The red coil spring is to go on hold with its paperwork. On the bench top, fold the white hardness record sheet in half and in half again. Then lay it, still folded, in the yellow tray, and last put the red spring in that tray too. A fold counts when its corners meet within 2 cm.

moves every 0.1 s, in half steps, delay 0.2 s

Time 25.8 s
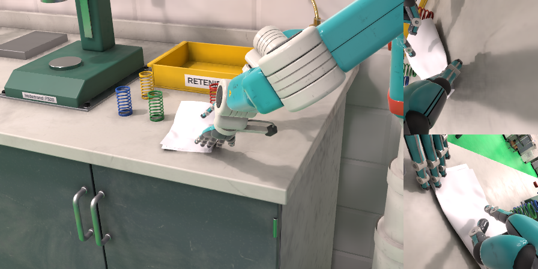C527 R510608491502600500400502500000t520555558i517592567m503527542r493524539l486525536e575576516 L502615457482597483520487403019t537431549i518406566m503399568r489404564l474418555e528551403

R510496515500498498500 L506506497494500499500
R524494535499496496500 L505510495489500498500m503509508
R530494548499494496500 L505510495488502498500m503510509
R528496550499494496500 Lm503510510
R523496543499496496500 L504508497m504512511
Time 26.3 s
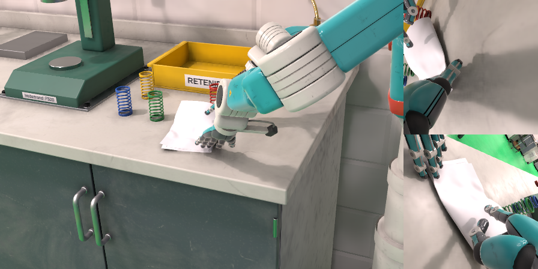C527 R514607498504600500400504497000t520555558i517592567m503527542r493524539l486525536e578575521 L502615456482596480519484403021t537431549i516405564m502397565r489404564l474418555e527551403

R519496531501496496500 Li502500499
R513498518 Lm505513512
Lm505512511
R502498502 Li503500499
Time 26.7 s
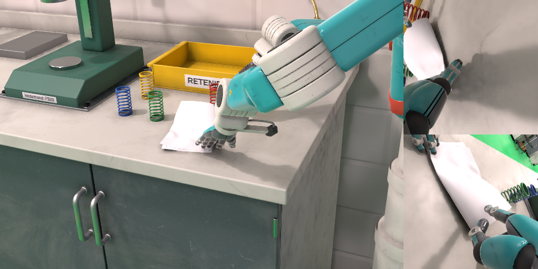C527 R517607503507600501400507495000t520555558i517592567m503527542r493524539l486525536e582574526 L502615456482596480519484403021t537431549i516405564m502397565r489404564l474418555e527551403

Li503503501m506513512
Li503501499
R502502500 Lm506514513
R502512502 Li502501499
R502522502
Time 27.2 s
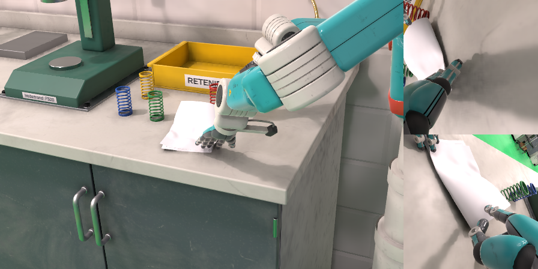C527 R517607504507600501400507495000t520555558i517592567m503527542r493524539l486525536e582574526 L502615456482596480519484403020t537431549i518406563m502397564r489404564l474418555e527551403

R498526502 Lm506515514
R494526501 Li500500501
R492526501 Li499499501m507515514
R494526501 Li499500502m507515515
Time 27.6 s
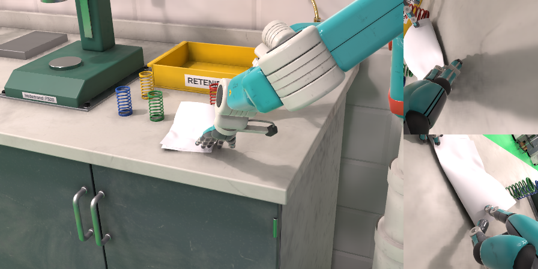C527 R516612504507600501400507495000t520555558i517592567m503527542r493524539l486525536e582575525 L502615456482596480519484403020t537431549i519406562m502397564r489404564l474418555e527551403

R502526500 Li499500502m507516515
R512524498 Li499501502m507518516
R512516500 Lm507519516
R504506501 Li499501501
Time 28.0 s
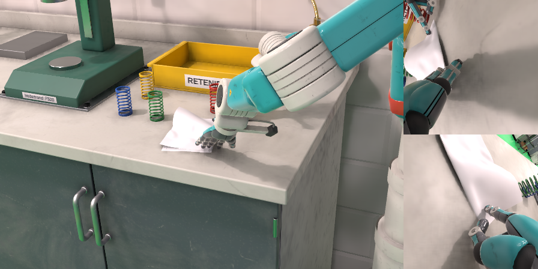C527 R516617504506600501400506495000t520555558i517596563m503527542r493524539l486525536e582576523 L502615456482596481519484403021t537431549i518405563m502397565r489404564l474418555e527551403

R498490502 Li499501501
R496474499 Lm508519515
R498462490
R502458477
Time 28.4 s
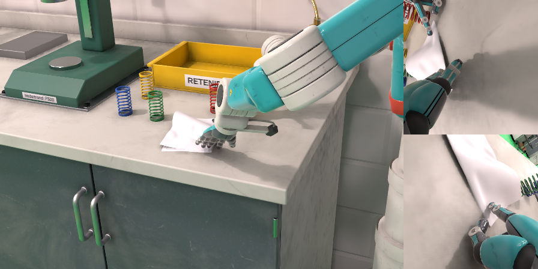C527 R516617504506600501400506495000t520555558i517594565m503527542r493524539l486525536e582576523 L502615456482596481519484403020t537431549i517405564m502397566r489404564l474418555e527551403

R503470459 Lm507519515
R501486443
R499496443 Lm508520515
R499498456
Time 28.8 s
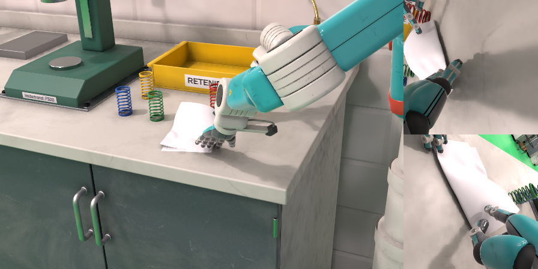C527 R516610496507600501400507495000t520555558i517592567m503527542r493524539l486525536e580576521 L502615456482596481519484403020t537431549i517406564m502398566r489404564l474418555e527551403

R500498476 Lm508520516
Lm508521516
hold
Li501500500
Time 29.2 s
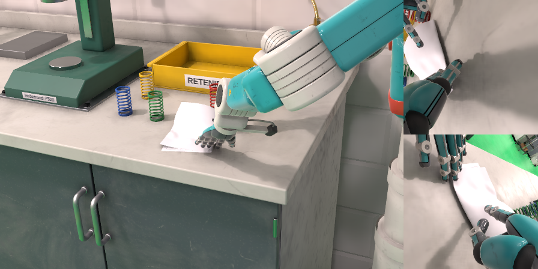C527 R515610490507600501400507495000t520555558i517592567m503527542r493524539l486525536e578577517 L502615456482597481519484403020t537431549i517406564m503398566r489404564l474418555e527551403

hold
R506500511 Lm508522517
R508500527
R511500543 Lm507523517
R515502556
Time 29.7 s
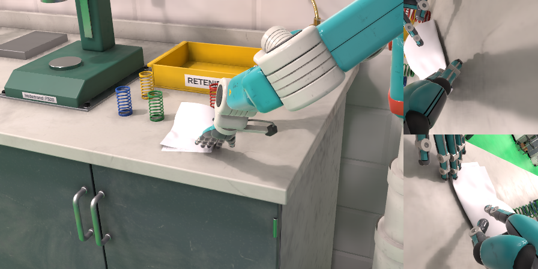C527 R516610494507600501400507495000t520555558i517592567m503527542r493524539l486525536e579577519 L502615456482597481519484403020t537431549i518405564m503398566r489404564l474418555e527551403

R515506554
R513514540
R506522523 L505510495491500497500m508523517
R498528511
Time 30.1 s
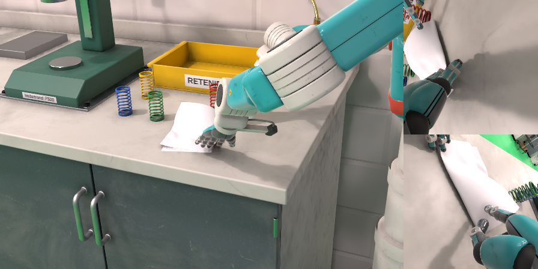C527 R519612504507600501400507495000t520555558i517592567m503527542r493524539l486525536e583576525 L502615456482597481519485403020t537431549i518405564m503398567r489404564l474418555e527551403

R498530502
R506528499
R510520498
Lm508523516
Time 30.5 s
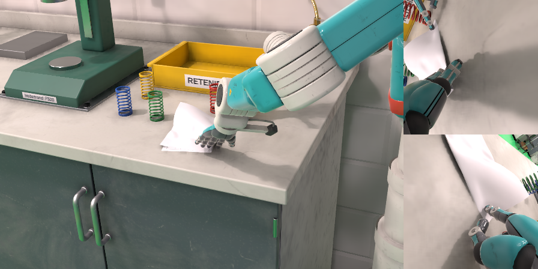C527 R519617504506600500400506495000t520555558i517596563m503527542r493524539l486525536e584577524 L502615456482597481519485403020t537431549i518405564m503398567r489404564l474418555e527551403

hold
hold
Lm508523516
L504498497
L506484497
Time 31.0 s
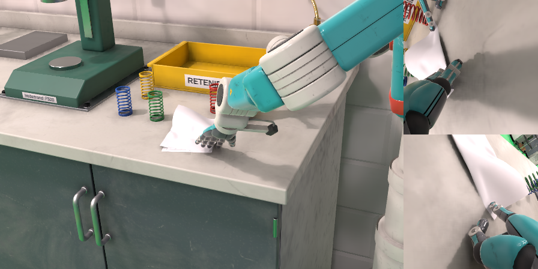C527 R519618504505600500400505495000t520555558i517597561m503527542r493524539l486525536e585577524 L502615456482597481519485403020t537431549i518406564m503399567r489404564l474418555e527551403

L509476494
L511476490m503519511
L509482492m500510505
Lm497494497
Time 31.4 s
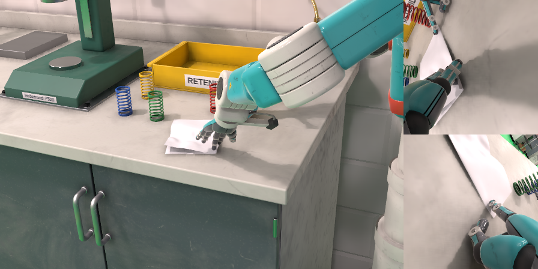C527 R519618504505600500400505495000t520555558i519597561m503527542r493524539l486525536e585577524 L503611456483596479519482404009t537431549i518406564m511419582r489404564l474418555e527549401

Lm495483491
Lm494483489
Lm495489491
Lm497494495
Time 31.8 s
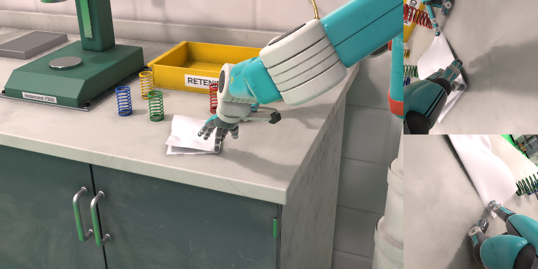C527 R519618504505600500400505495000t520555558i518597560m503527542r493524539l486525536e585577524 L503610455483596478519481404014t537432549i518406564m507409577r489404564l474418555e528549401

Lm498495495
hold
L501494504500490500500
L497488507500474500500m500501500
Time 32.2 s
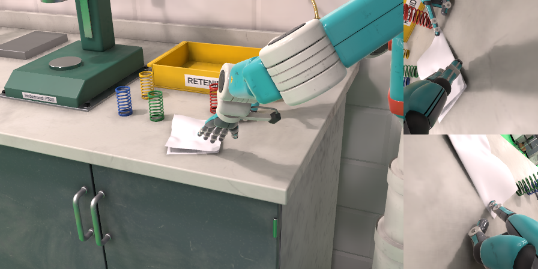C527 R519618504505600500400505495000t520555558i518597560m503527542r493524539l486525536e585577524 L503610455483596478519481404019t536431549i518406564m503401570r489404564l474418555e528549401

L491488509500464502500m500498497
L488496512500462502500
L487510510500466500500
L489526508500472500500
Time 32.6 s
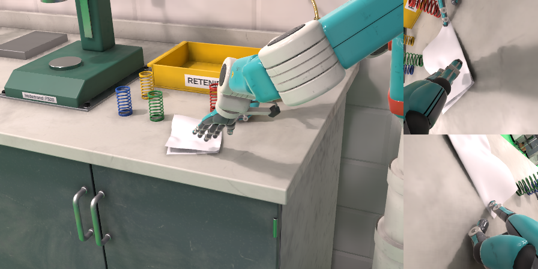C527 R519618504505600500400505495000t520555558i518597560m503527542r493524539l486525536e585577524 L501608457488596474540481410018t536431549i518406564m503402571r489404564l474418555e527550403

L495534505500482502500
L498534502500492502500
R502494500 L502524500500498500500
R496480499 Lm502502502
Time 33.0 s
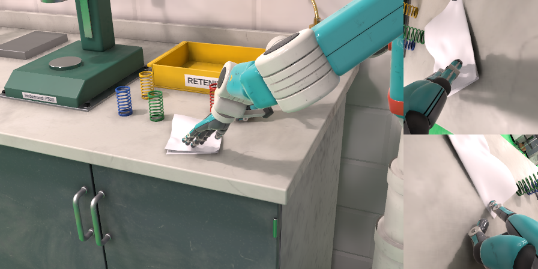C527 R519618504505600500400505495000t520555558i518597561m503527542r493524539l486525536e585577524 L499614458491596473552482417019t536431549i518406564m501399568r489404564l474418555e527554406

R491466497e483488509 Li500501501m503501501
R497458494 Lm503503503
R503466483 L497506496496506499500i501502503m504503503
R505482467 L491506491496516499500m504502502
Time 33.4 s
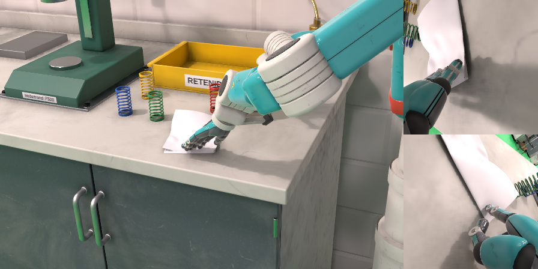C527 R518612504507600501400507495000t520555558i517592567m503527542r493524539l486525536e583575525 L499615458491596475553483417021t536431549i517404562m500397565r489404564l474418555e527555406

R504492453 L486506486495524497500m504504503
R505496444500498500500 L485506484495526497500m505504504
R507496440 L484506486495526497500m505504504
R506496438 L483506484495526497500m505505504
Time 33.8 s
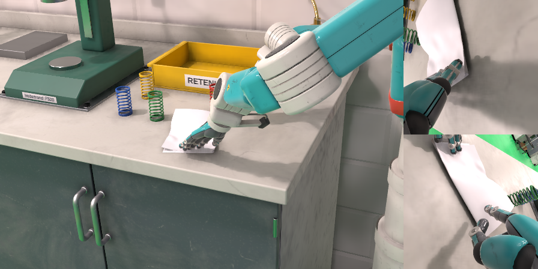C527 R518610496507600501400507495000t520555558i517592567m503527542r493524539l486525536e581577521 L496615457488596476542483411022t536431549i519403561m501396564r489404564l474418555e527553406

R507496442 L483506484493526497500i498504505m504505504
R506498450 L483504484493526497500m504505504
R504498465500498500500 L488504488494520499500i497505506m504505503
Li497505506m504504503
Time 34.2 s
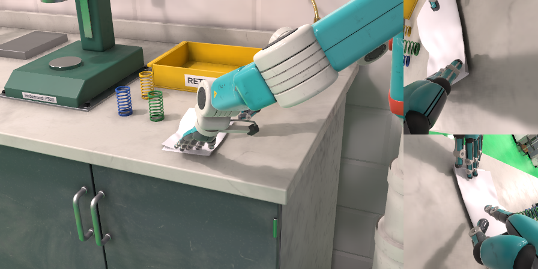C527 R519609483507600501400507494000t520555558i517592567m503527542r493524539l486525536e579579514 L492615454484596479522483404022t536431549i520403561m503396564r489404564l474418555e526551406

Li496506506m504504502
L504504497496500499500i496508508
Li496509508m503506506
Li497509508m503504505
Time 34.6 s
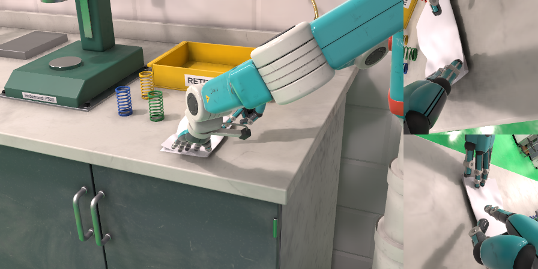C527 R519609481507600501400507493000t520555558i517592567m503527542r493524539l486525536e578579513 L491615453483596479519483403022t536431549i519403561m503397563r489404564l474418555e525551406

Li497508508m503504506
L503506495
Li498507508m503504506e495496509
hold
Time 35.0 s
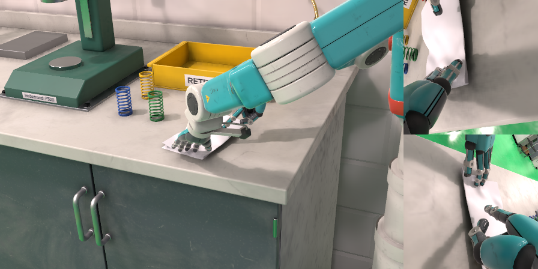C527 R519609481507600501400507493000t520555558i517592567m503527542r493524539l486525536e578579513 L491615454483596480519483403020t536431549i517405563m503397564r489404564l474418555e525551406

R502502498500502498500 Li499509509m504506507
R503510491499504496500 Li499508508m504507508
R502518489499506494500 Li499508508
R501526492 Lm504507508
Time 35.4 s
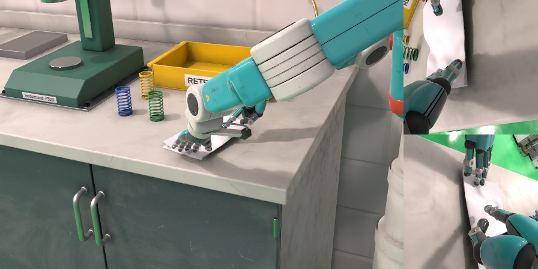C527 R520610480508600501400508495000t520555558i517592567m503527542r493524539l486525536e578579512 L491615453483596480519484403020t536431549i517405563m503397565r489404564l474418555e525550407

R501532496500502498500 Li500508508
R508534499 Lm504508508
R512528500
Ri500498502 Lm503508508
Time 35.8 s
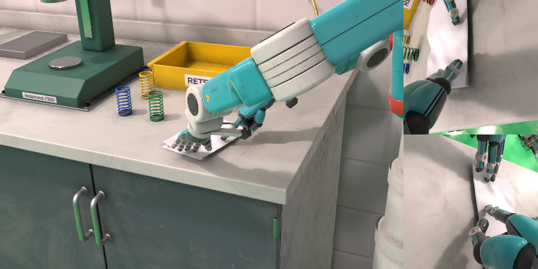C527 R520615479510599500401510497000t520555558i517592567m503527542r493524539l486525536e579580510 L491615453482597481519484403020t536431549i517406564m503397565r489404564l474418555e525550406

R502506502 Lm504508508
R496490501i500494507 Li501507507
R496472503501500496500 Lm504508509
R511454506501500494500i500496504 Lm504509509
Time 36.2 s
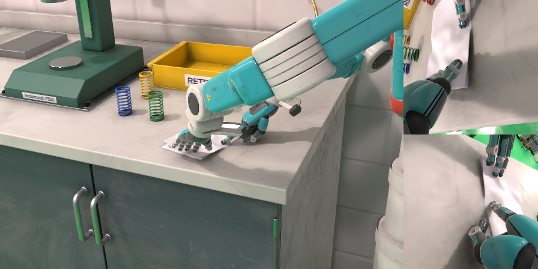C527 R520617479509600500400509497000t520555558i517595563m503527542r493524539l486525536e579580510 L491615454482597481519484403020t536431549i517406565m503398566r489404564l474418555e525550407

R533450515501500492500i500499501 Li501507507
R555466530
R569484537e548504549 Lm503510509
R566494534 Li501506506
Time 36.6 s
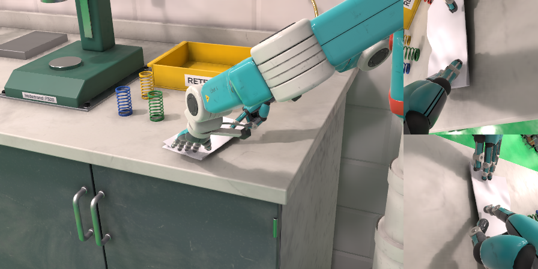C527 R524609481513599500401513497000t520555558i517592567m503527542r493524539l486525536e582580514 L491615454482597481519484403020t536431549i517406565m504398566r489404564l474418555e525550406

R551496526 Li501506506m503510509
R527498514
hold
Li501505505
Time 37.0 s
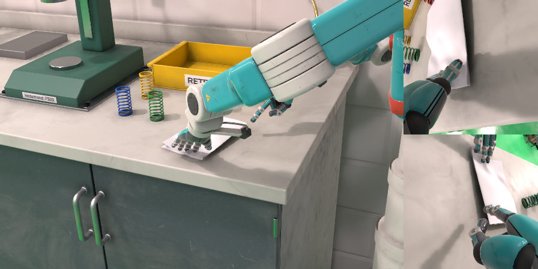C527 R536607488513599500401513497000t520555558i517592567m503527542r493524539l486525536e590580522 L491615454482597481519484403019t536431549i517406565m503399567r489404564l474418555e525550406

hold
Lm503510509
Li502505504
Lm503510510
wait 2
Li502504504m502510510
